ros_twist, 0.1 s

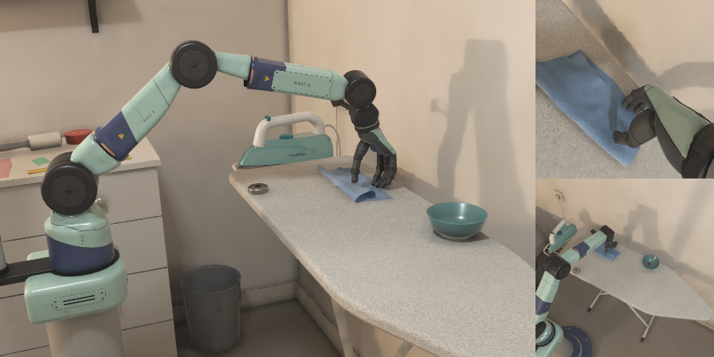R 710 -76 905, -33 -6 -94, 92 18 -34, 50, tips 15 14 125, 21 80 125, 4 79 125, -13 80 122, -28 82 110. Camera 35 -1408 1418, 29 90 -32, 95 -32 -5

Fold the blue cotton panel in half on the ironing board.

twist: {linear: {x: 0.000, y: 0.000, z: 0.000}, angular: {x: 0.00, y: 0.00, z: 0.00}}
gripper: {position: 0.052}
thumb: {thumb_x: 0.000, thumb_y: 0.000, thumb_z: 0.000}
index: {index_x: 0.000, index_y: 0.000, index_z: 0.000}
middle: {middle_x: 0.000, middle_y: 0.000, middle_z: 0.000}
ring: {ring_x: 0.000, ring_y: 0.000, ring_z: 0.000}
little: {little_x: 0.000, little_y: 0.000, little_z: 0.000}
